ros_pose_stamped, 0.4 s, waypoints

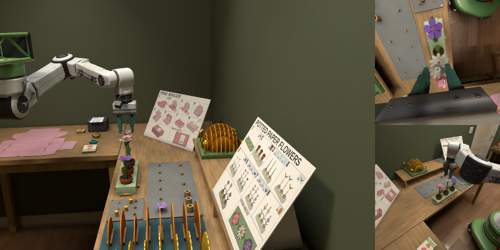R 622 -310 1014, 0 0 -100, -42 91 0, 39. Base. Camera -579 -1016 1445, 90 32 -29, 33 -94 -1
pose: {position: {x: 0.6219, y: -0.3101, z: 1.0142}, orientation: {x: -0.217, y: 0.976, z: 0.001, w: 0.002}}
gripper: {position: 0.0389}
base: {forward: 0.0000, left: 0.0000, turn_left: 0.000}

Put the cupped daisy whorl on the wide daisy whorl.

pose: {position: {x: 0.6138, y: -0.3069, z: 0.9995}, orientation: {x: -0.218, y: 0.976, z: 0.000, w: 0.002}}
gripper: {position: 0.0380}
base: {forward: -0.0001, left: 0.0000, turn_left: 0.000}
